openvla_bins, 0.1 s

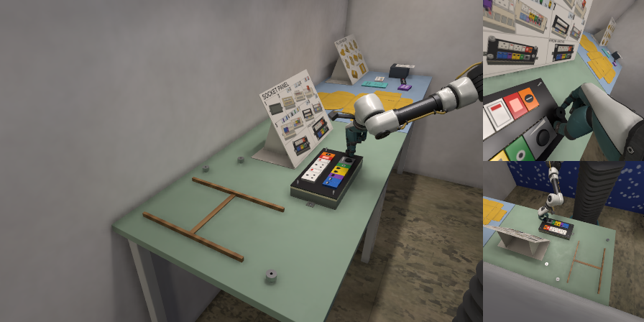R 394 -38 1133, 7 88 48, 10 -48 87, 16, tips 15 25 125, 15 68 125, 7 44 74, -10 40 66, -21 39 59. Base. Camera 599, -4 -87 -48

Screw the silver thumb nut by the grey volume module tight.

128 128 128 128 140 135 34 128 128 128 128 128 128 128 128 128 128 128 128 128 128 128 128 128 128
